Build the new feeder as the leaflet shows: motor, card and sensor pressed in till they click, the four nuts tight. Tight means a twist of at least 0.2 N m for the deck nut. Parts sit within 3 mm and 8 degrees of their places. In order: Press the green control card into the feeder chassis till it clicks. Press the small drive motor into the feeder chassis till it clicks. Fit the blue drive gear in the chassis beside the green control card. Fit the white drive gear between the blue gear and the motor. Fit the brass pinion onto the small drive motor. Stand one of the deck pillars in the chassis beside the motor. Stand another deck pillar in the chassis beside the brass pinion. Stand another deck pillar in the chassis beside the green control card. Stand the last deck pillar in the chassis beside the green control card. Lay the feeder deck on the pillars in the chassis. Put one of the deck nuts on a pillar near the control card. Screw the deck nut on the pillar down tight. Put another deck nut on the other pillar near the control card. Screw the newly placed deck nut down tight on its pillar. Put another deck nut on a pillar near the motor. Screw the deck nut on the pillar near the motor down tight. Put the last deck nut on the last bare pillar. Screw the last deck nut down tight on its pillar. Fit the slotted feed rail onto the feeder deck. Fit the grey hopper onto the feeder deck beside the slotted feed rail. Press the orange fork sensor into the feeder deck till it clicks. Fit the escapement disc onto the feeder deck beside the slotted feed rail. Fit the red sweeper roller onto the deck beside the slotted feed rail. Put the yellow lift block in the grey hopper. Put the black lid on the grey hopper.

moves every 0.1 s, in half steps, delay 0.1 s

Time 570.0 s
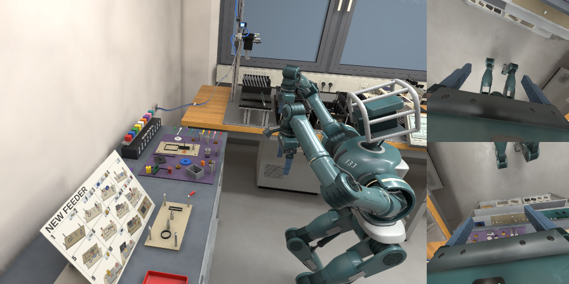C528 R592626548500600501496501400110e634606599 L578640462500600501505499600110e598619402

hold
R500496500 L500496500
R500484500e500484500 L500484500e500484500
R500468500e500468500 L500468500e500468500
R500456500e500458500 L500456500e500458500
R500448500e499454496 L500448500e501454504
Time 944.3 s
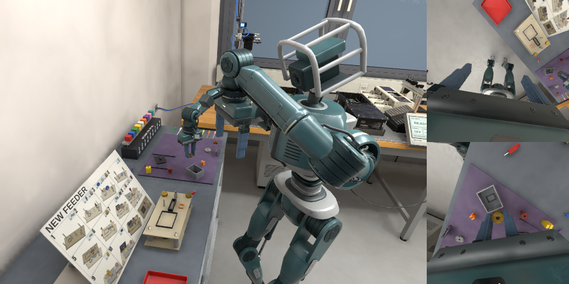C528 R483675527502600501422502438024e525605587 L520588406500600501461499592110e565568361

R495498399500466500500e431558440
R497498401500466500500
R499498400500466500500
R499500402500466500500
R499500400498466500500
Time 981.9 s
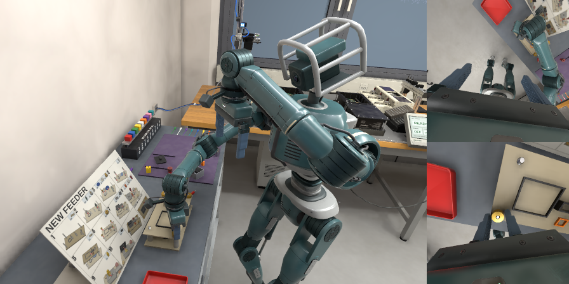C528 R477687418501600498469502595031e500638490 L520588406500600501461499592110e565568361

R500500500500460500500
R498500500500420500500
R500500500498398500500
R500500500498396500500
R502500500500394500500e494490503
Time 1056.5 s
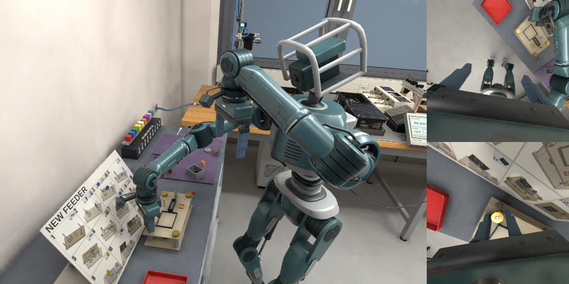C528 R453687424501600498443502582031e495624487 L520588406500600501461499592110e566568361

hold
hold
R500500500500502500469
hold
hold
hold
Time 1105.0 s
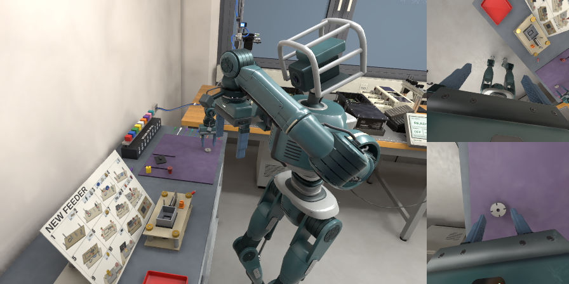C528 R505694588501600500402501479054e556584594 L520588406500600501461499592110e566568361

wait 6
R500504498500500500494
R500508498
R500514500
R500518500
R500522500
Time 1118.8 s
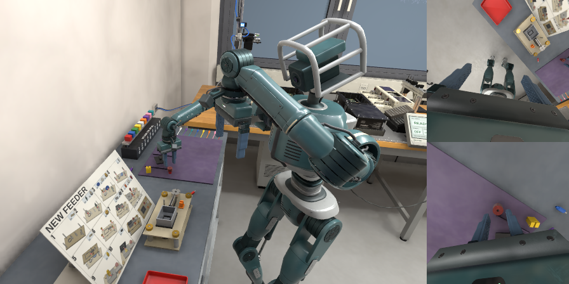C528 R458690531501600500419501441035e514616578 L520588406500600501461499592110e566568361

R500526500
R500526500
R500522500
R500518500
R500514498
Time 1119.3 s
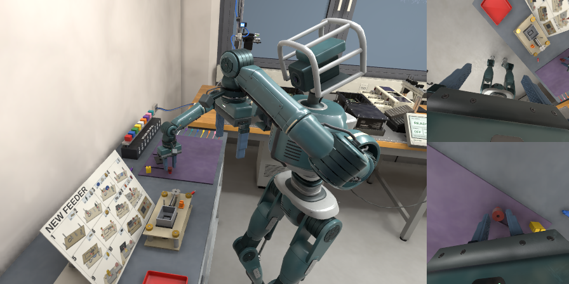C528 R458696531501600500419501441035e513618577 L520588406500600501461499592110e566568361

R500510498
R500506500
hold
hold
R500500500500500500465
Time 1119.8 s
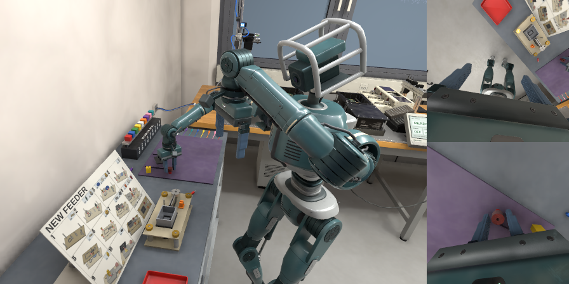C528 R458698531501600500419501441035e513619576 L520588406500600501461499592110e566568361

hold
hold
hold
hold
hold
R500488500
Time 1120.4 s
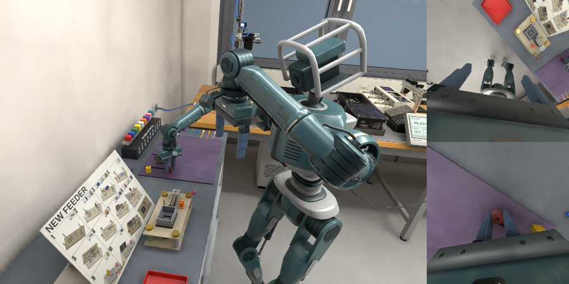C528 R458699531501600500419501441023e513619576 L520588406500600501461499592110e566568361

R500474500
R500454498
R502438489500498500500
R506430468502490498500
R507432444502482498500
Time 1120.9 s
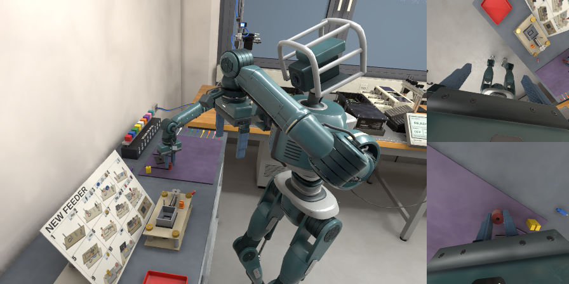C528 R458689530501600500420501441023e514616578 L520588406500600501461499592110e566568361

R508446425500476500500
R510456415500472500500e464502464
R513460408500470500500
R511464408500470500500
R510466404500470500500
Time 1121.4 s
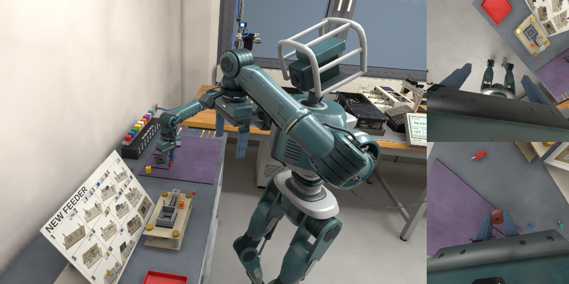C528 R461675510501600501435501424023e506616570 L520588406500600501461499592110e566567361

R508470405500470500500
R508476405500472500500
R506484403498472500500
R503488400498470500500
R501492402500472500500
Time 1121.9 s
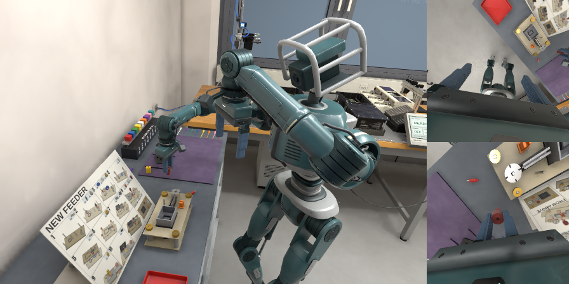C528 R463667484501600501458501409023e495619552 L520588406500600501461499592110e566568361

R500496408500474500500
R500498418500476500500
R501500433498480500500
R502500447498486500500
R501506463498492502500
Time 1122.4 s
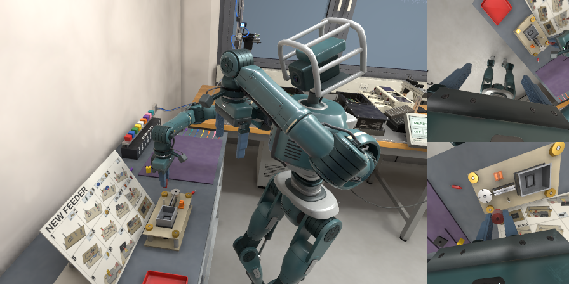C528 R463666462501600501480501402023e488620532 L520588406500600501461499592110e566568361

R499510476500494502500
R501512485
R501508494
R500504498
hold
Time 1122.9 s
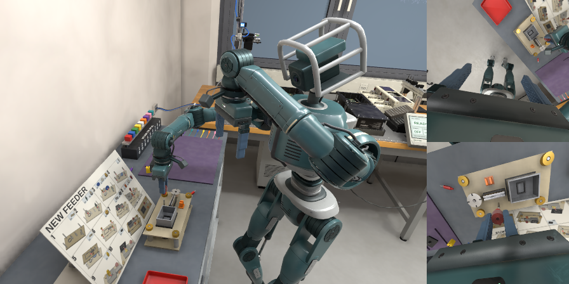C528 R463668455500600501485501401023e488621526 L520588406500600501461499592110e566568361

hold
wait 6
R500504500
R500508498
R500510498
R500508498
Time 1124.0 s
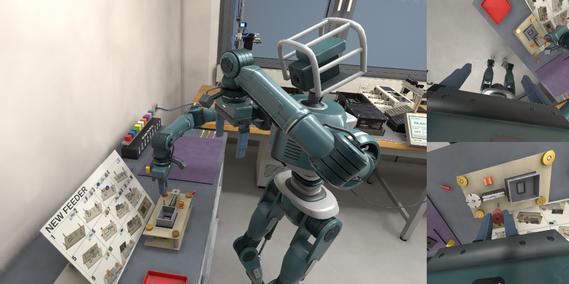C528 R463669455500600501485501401023e488621526 L520588406500600501461499592110e566568361

R500508500
R500510500
R498510500
R498510498
R500510498
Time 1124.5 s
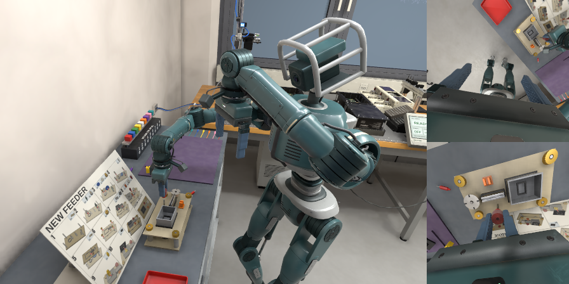C528 R463672455500600501485501401023e488622525 L520588406500600501461499592110e566568361

R500510500
R500508500
R500506500
R500506500
R500506500
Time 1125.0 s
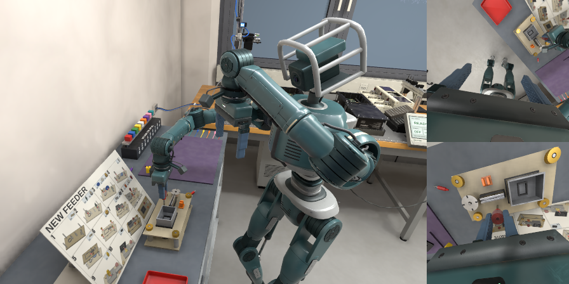C528 R463674455500600501485501401023e488623525 L520588406500600501461499592110e566568361

R500506500
R500506500
R500508500
R500508500
R500510500
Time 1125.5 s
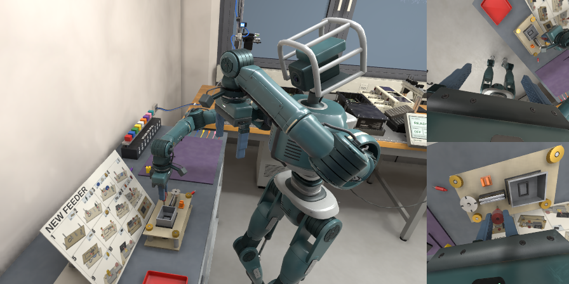C528 R463676455500600501485501401023e488624525 L520588406500600501461499592110e566568361

R500510500
R500510500
R500510500
R500510500
R500510500
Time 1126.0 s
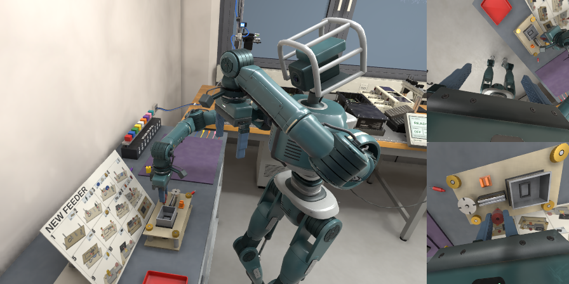C528 R463679455500600501485501401023e489625525 L520588406500600501461499592110e566568361

R500510500
R500510500
R500510500
R500510500
R500510500
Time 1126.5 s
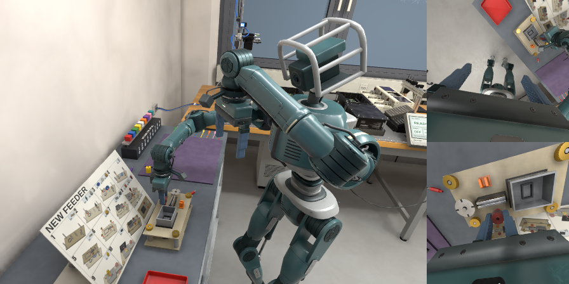C528 R463681455500600501485501401023e489626525 L520588406500600501461499592110e566568361

R500510500
R500510500
R500510500
hold
R500504500
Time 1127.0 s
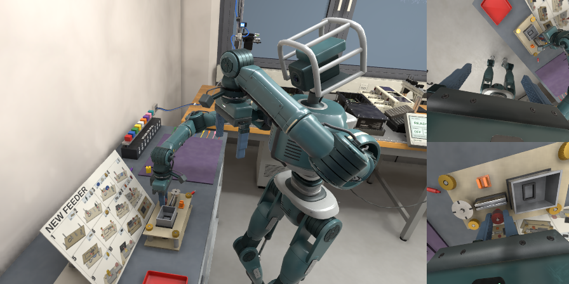C528 R463684455500600501485501401023e489627525 L520588406500600501461499592110e566568361

hold
R500500500
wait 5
R500500500500500500514
R500500500500500500509
hold
hold
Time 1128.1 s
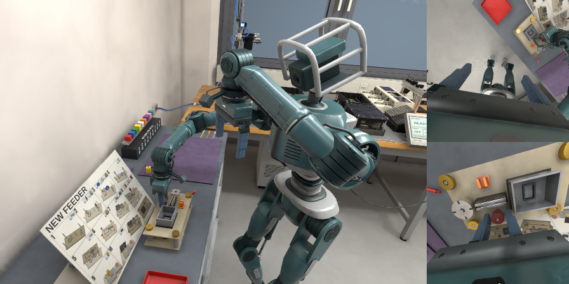C528 R463684455500600501485501401032e489627525 L520588406500600501461499592110e566568361

hold
R500492500
R500478500
R500458502
R499442506
R494452534500496500500
R491478569500492498500
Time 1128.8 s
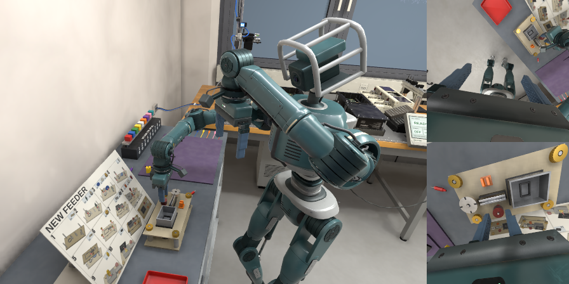C528 R463676455500600501485501401032e488623526 L520588406500600501461499592110e566568361

R487494592500490498500
R488500596500490500500
R488500596500488500500
R486502594502488500500
R478506596502488500500
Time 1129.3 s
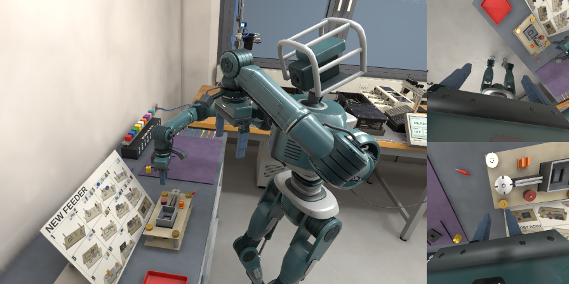C528 R460673478500600501494501400032e492620546 L520588406500600501461499592110e566568361

R471510591500488500496
R462512589500486500500
R455516584500484500500
R449518583500484500500
R448520577500484500500
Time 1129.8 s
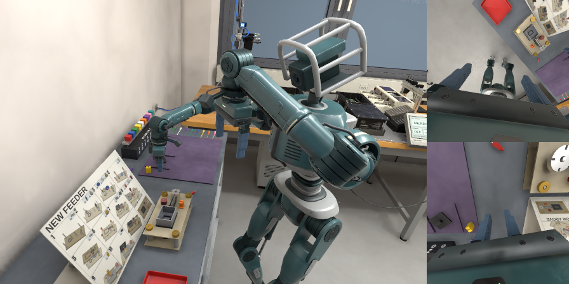C528 R451675503500600501507501400028e499618560 L520588406500600501461499592110e566568361

R446522576502482500500
R446522576502482500500
R451520573500484502500
R455518564500486502500
R465522550500490502500
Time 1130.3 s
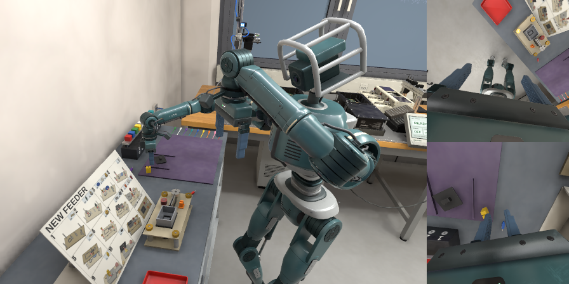C528 R437681524500600501523501403028e500618562 L520588406500600501461499592110e566568361

R474528534500492500500
R485530519
R493526507
R498518500
R500512500
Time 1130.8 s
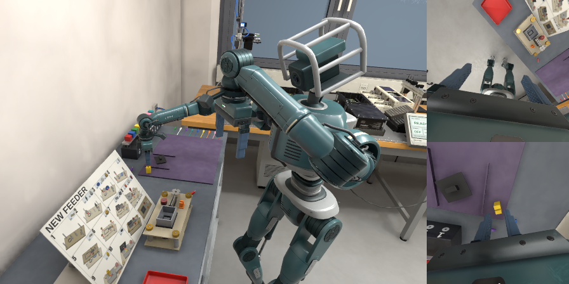C528 R431688532500600501529500404028e499620559 L520588406500600501461499592110e566568361

hold
hold
hold
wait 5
R498504500
R498508500
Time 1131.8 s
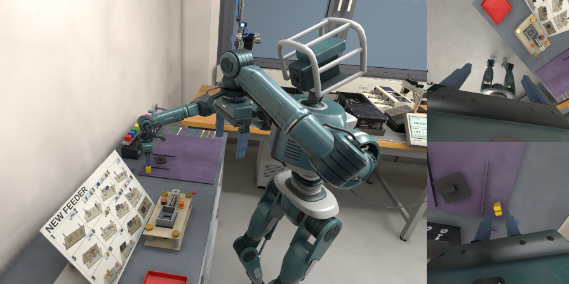C528 R431689532500600501529501404028e499621559 L520588406500600501461499592110e566568361

R500516500
R500522500
R499526496e493488493
R500526500e489470494
R498520502500500502500e491478496
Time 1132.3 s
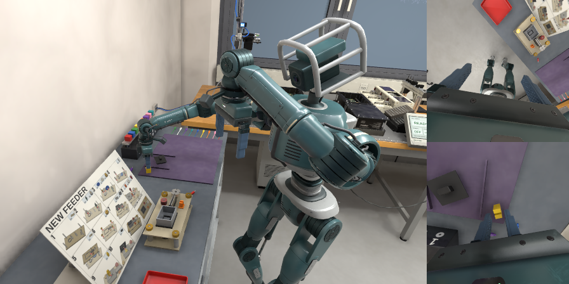C528 R431694532500600501529501404028e498621558 L520589406500600501460499592110e566568361

R501516504e497494496
R502510502e500504498
R500506500e502508500
R500506500
R500504500
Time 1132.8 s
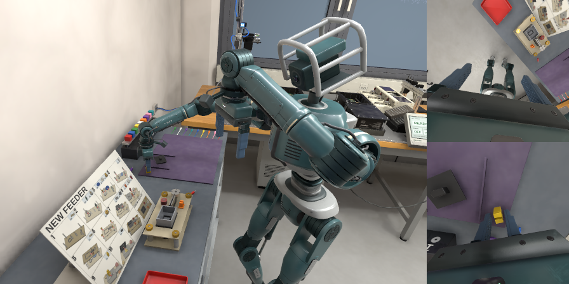C528 R431698532499600501529501404028e497619557 L520589406500600501460499592110e566568361

hold
R500502500500500500472
hold
hold
hold
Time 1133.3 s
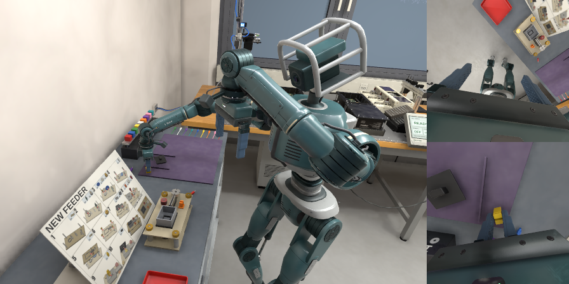C528 R431699532499600501529501404016e497619557 L520588406500600501461499592110e566568361

hold
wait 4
R500490500500502500500
R502476500500504500500
R505454495500508500500
R511440486500510500500
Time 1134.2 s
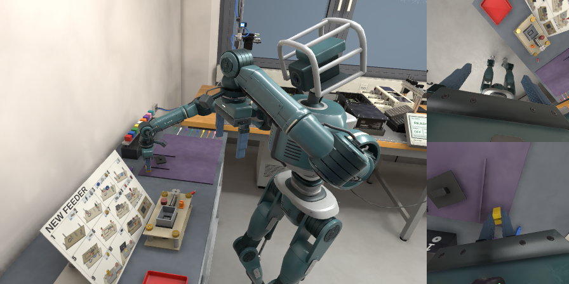C528 R431696532499600501527501404015e497618558 L520588406500600501461499592110e566568361

R525442461500510500500
R541452437500510500500
R549460425500510498500
R553466425500510498500
R552468421500510498500
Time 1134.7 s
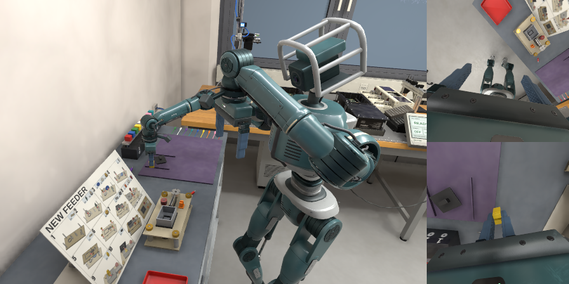C528 R439682520499600501518501402015e499613562 L520588406500600501461499592110e566568361

R551470417500510500500
R549472415500510500500
R547474415500510498500
R542478414500510498500
R539482409500510500500
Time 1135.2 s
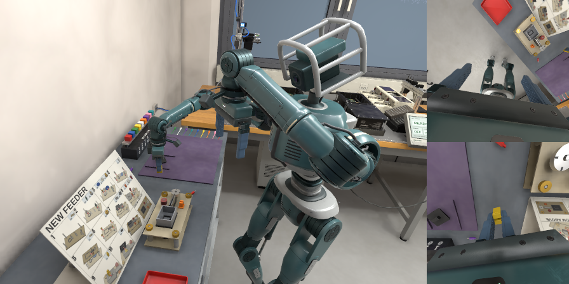C528 R452674498499600501509502400015e496612558 L520588406500600501461499592110e566568361

R533484408500510500500
R530486404500510498500e473496434
R526488403498510500500
R524492404498510500500
R520496406500510500500
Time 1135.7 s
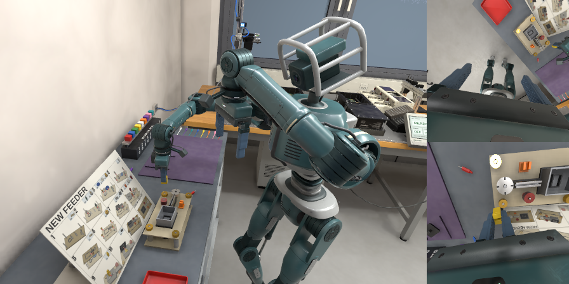C528 R461670472500600501499501400015e489612542 L520588406500600501461499592110e566567361

R518496405500512500500
R518496405500512500500
R516498405498510500500
R514506416498510500500
R513514430500508500500
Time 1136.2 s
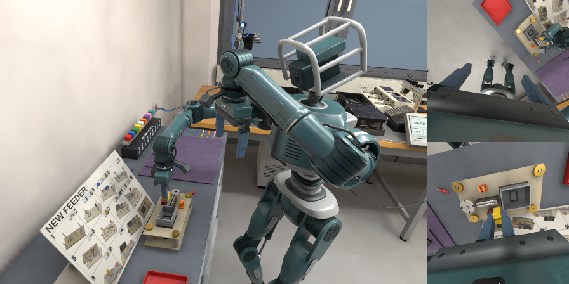C528 R466669446500600502489502401015e486613518 L520588406500600501461499592110e566567361

R510530455500504500500
R502540481
R499536496
R500528500
R500518500
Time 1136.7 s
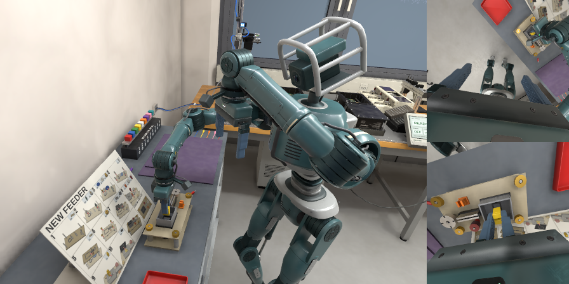C528 R468677436501600501485502401015e487617508 L520588406500600501461499592110e566567361

R500510500
hold
R502502500
hold
hold
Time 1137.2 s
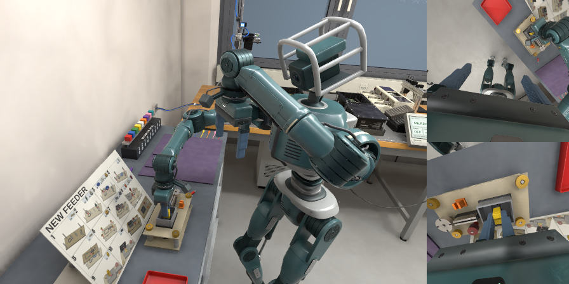C528 R468679436500600501485501401015e488618508 L520588406500600501461499592110e566567361

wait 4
R498500500500502502500
hold
R500500502500500500500
hold
R500500502
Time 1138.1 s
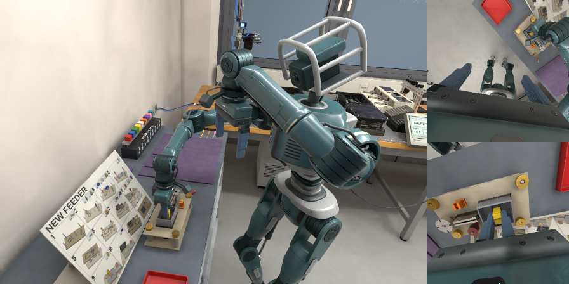C528 R468680436500600501484501401015e488618508 L520588406500600501461499592110e566567361

hold
R500502502500502500500
R500504502
R500506500
R500506500
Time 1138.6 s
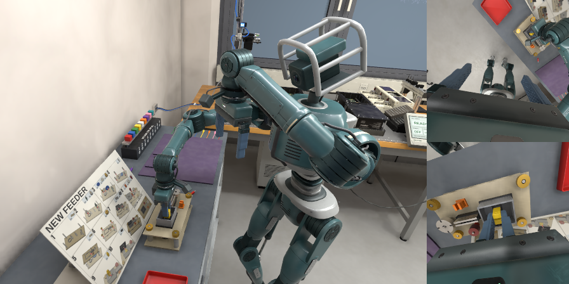C528 R468680437500600501483501401015e488618509 L520588406500600501461499592110e566567361

R500506500
R500506500
R500508498
R500510500
R500510500
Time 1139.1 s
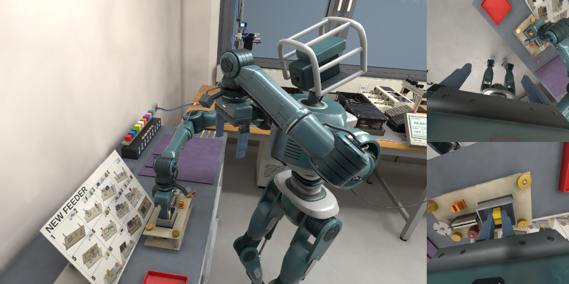C528 R468682436500600501483501401015e488619508 L520588406500600501461499592110e566567361

R500510500
R500500500
hold
hold
hold
hold
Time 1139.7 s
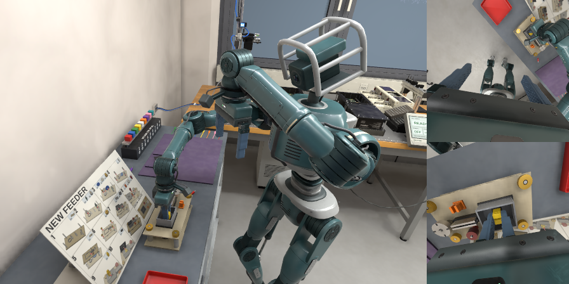C528 R468683436500600501483501401015e488619508 L520588406500600501461499592110e566567361

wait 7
R500500500500500500515
R500500500500500500509
hold
hold
R500494500
R500484500
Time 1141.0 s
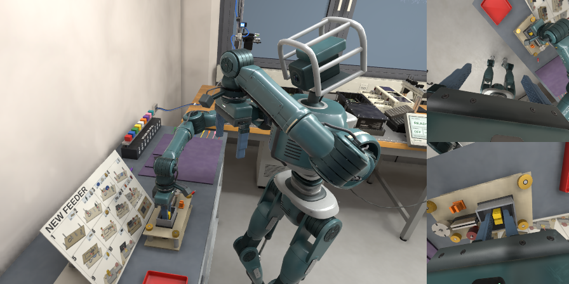C528 R468683436500600501483501401024e488619508 L520588406500600501461499592110e566567361

R498466502
R498446502
R494446524500506500500
R489464557500514500500
R482482585500520500500
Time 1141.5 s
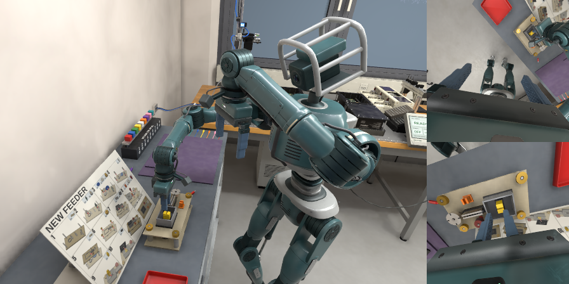C528 R468672440500600501480501402024e487615511 L520588406500600501461499592110e566567361

R482492593500522498500
R482496593500524498500
R482498595500524500500
R482498593502524500500
R480500594502524500500
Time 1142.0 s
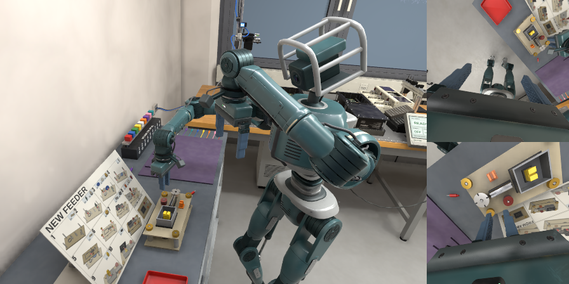C528 R463670465500600501460501408024e488613534 L520588406500600501461499592110e566567361

R480502594500522500500
R480504596500522500500
R480506596500524498500
R480508594500524498500
R479510592502522500500
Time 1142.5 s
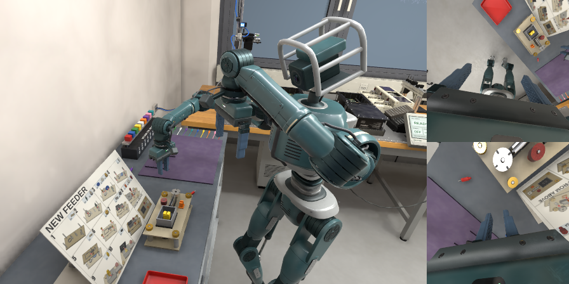C528 R457671491501600500441501420024e494612554 L520588406500600501461499592110e566567361

R479512592502522500500
R480514594500524500500
R479516592500522500500
R477518592500522500500
R479520592500522500500
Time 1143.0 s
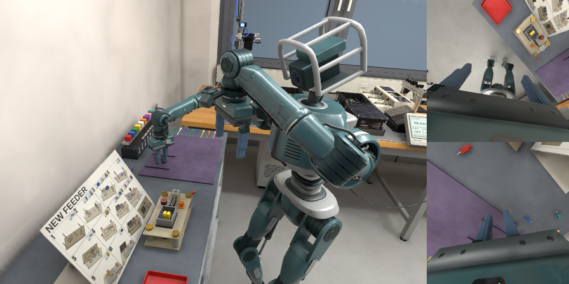C528 R451675516501600501425501434024e503611568 L520588406500600501461499592110e566567361

R480522594500522502500
R480522594502522500500
R479524592500522500500
R477524592500522500500
R478524586500520500500
